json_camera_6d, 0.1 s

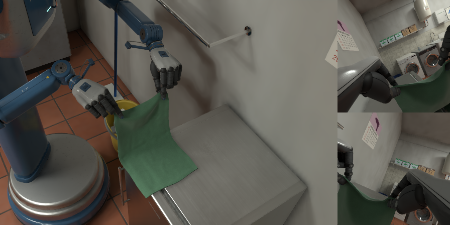R -197 9 1438, 60 71 36, 46 6 -89, 0, tips 21 54 178, 25 73 179, 9 64 89, -14 61 79, -31 59 72. L -24 -73 1517, 3 97 25, -49 -20 85, 0, tips 23 -53 177, 24 -73 178, 9 -64 89, -15 -61 79, -31 -59 73. Camera 2176, 4 -66 -75
{"right": {"position": [-0.197, 0.009, 1.438], "rotation": [0.653, -0.700, 0.289, 0.461, 0.064, -0.885], "gripper": 0.000, "thumb": [0.021, 0.054, 0.178], "index": [0.025, 0.073, 0.179], "middle": [0.009, 0.064, 0.089], "ring": [-0.014, 0.061, 0.079], "little": [-0.031, 0.059, 0.072]}, "left": {"position": [-0.024, -0.073, 1.517], "rotation": [-0.869, 0.151, -0.471, -0.493, -0.199, 0.847], "gripper": 0.000, "thumb": [0.023, -0.053, 0.177], "index": [0.024, -0.073, 0.178], "middle": [0.009, -0.064, 0.089], "ring": [-0.015, -0.061, 0.079], "little": [-0.031, -0.059, 0.073]}}

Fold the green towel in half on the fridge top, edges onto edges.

{"right": {"position": [-0.198, 0.012, 1.442], "rotation": [0.654, -0.699, 0.289, 0.466, 0.071, -0.882], "gripper": 0.000, "thumb": [0.024, 0.085, 0.166], "index": [0.029, 0.043, 0.165], "middle": [0.009, 0.064, 0.089], "ring": [-0.014, 0.062, 0.079], "little": [-0.031, 0.059, 0.072]}, "left": {"position": [-0.024, -0.071, 1.520], "rotation": [-0.869, 0.154, -0.471, -0.494, -0.199, 0.847], "gripper": 0.000, "thumb": [0.024, -0.082, 0.165], "index": [0.030, -0.043, 0.164], "middle": [0.009, -0.064, 0.089], "ring": [-0.014, -0.061, 0.079], "little": [-0.030, -0.059, 0.073]}}
